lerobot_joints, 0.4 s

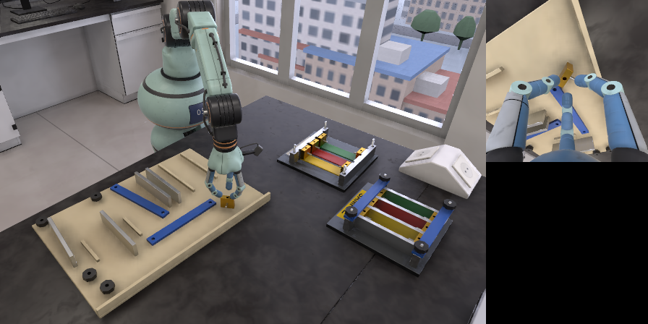R joints 32 61 53 3 64 26, 566 -355 71, -1 3 -100, 51 -86 -3, 27, tips 0 -21 147, 19 11 147, -18 11 147. Torso joints 322. Base. Camera 1123 -925 733, -54 61 -58, 75 66 0
{"j1.pos": 32.3, "j2.pos": 61.3, "j3.pos": 52.6, "j4.pos": 3.3, "j5.pos": 64.4, "j6.pos": 25.8, "grip.pos": 19, "thumb_x.pos": 0.0, "thumb_y.pos": -21.0, "thumb_z.pos": 147.0, "index_x.pos": 18.6, "index_y.pos": 11.2, "index_z.pos": 146.6, "middle_x.pos": -18.4, "middle_y.pos": 11.1, "middle_z.pos": 146.7, "t1.pos": 321.5, "forward.pos": 0.0, "left.pos": 0.0, "turn_left.pos": 0.0}

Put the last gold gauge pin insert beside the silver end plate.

{"j1.pos": 32.3, "j2.pos": 61.9, "j3.pos": 52.8, "j4.pos": 3.4, "j5.pos": 63.5, "j6.pos": 25.6, "grip.pos": 19, "thumb_x.pos": 0.0, "thumb_y.pos": -21.8, "thumb_z.pos": 146.6, "index_x.pos": 18.8, "index_y.pos": 11.4, "index_z.pos": 146.2, "middle_x.pos": -18.7, "middle_y.pos": 10.9, "middle_z.pos": 146.2, "t1.pos": 321.5, "forward.pos": 0.0, "left.pos": 0.2, "turn_left.pos": 0.0}
